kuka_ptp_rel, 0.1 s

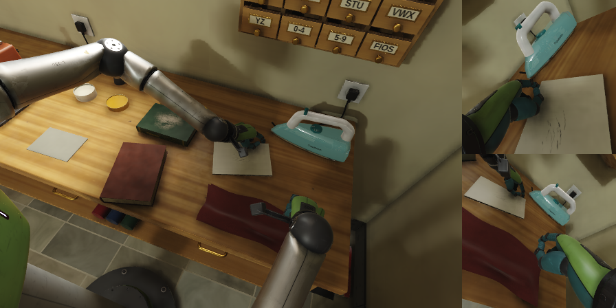R joints 63 19 -59 68 64 -62 -10, 677 -41 82, 0 0 -100, 67 74 0, 0, tips 33 78 94, 28 110 121, 5 40 64, -10 38 59, -22 38 55. L joints 79 40 -108 80 31 -53 93, 689 285 -2, 16 6 -98, -92 -34 -18, 0, tips 33 -78 94, 29 -110 122, 6 -40 64, -10 -38 58, -22 -38 54. Camera 416 -225 696, 23 57 -79, 95 -31 6

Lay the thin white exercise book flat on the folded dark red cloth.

L: PTP_REL {A1 0.13, A2 -1.29, A3 -0.18, A4 -0.25, A5 0.15, A6 -0.83, A7 0.60}
